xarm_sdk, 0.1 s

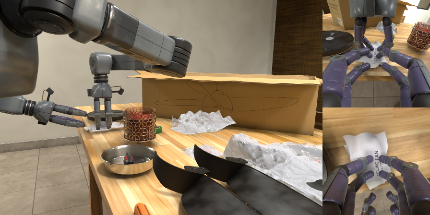R 525 -20 20, -10 -8 -99, -78 -61 13, 12, tips 22 -15 176, 22 16 176, -22 16 176, -22 -16 176. L 466 43 55, 62 -73 -28, -74 -67 10, 30, tips 22 25 176, 22 -24 176, -22 -24 176, -22 24 176. Camera -379 -660 296, 91 38 -18, 39 -92 0
right.set_servo_cartesian([525.3, -19.9, 20.0, 172.5, -0.4, -52.1])
right.set_gripper_position(66)
right.move_thumb(22.3, -15.3, 176.2)
right.move_index(22.1, 15.7, 175.5)
right.move_middle(-22.1, 15.6, 176.0)
right.move_ring(-22.1, -15.7, 176.0)
left.set_servo_cartesian([466.0, 42.9, 55.3, 160.6, -72.7, -29.5])
left.set_gripper_position(167)
left.move_thumb(21.8, 24.7, 175.8)
left.move_index(22.1, -24.3, 175.5)
left.move_middle(-22.1, -24.3, 175.8)
left.move_ring(-22.1, 24.3, 176.0)

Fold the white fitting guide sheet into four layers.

right.set_servo_cartesian([525.0, -20.4, 18.8, 172.4, -0.3, -52.0])
right.set_gripper_position(71)
right.move_thumb(22.4, -15.6, 176.0)
right.move_index(22.1, 15.8, 175.5)
right.move_middle(-22.1, 15.7, 175.9)
right.move_ring(-22.1, -17.0, 176.9)
left.set_servo_cartesian([471.5, 37.7, 50.1, 159.3, -72.4, -28.2])
left.set_gripper_position(165)
left.move_thumb(21.8, 23.8, 175.0)
left.move_index(22.1, -24.3, 175.6)
left.move_middle(-22.1, -24.4, 175.9)
left.move_ring(-22.1, 24.0, 176.1)
